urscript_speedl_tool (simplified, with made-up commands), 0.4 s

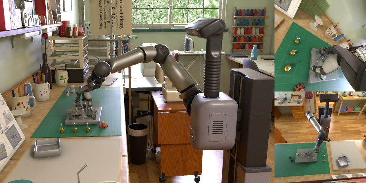R -237 398 1353, 1 100 0, -88 1 48, 32, tips 12 17 104, 20 61 105, 5 62 105, -8 34 55. Base. Camera 496, 0 23 97, 100 0 0

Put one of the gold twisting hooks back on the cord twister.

speedl(in_tool([0.107, 0.009, 0.011, 0.01, -0.01, -0.66]), a=5)
rq_move(155)
set_thumb([0.000, 0.000, 0.000])
set_index([0.000, 0.000, 0.000])
set_middle([0.000, 0.000, 0.000])
set_ring([0.000, 0.000, 0.000])
set_base([0.000, 0.000, 0.000])
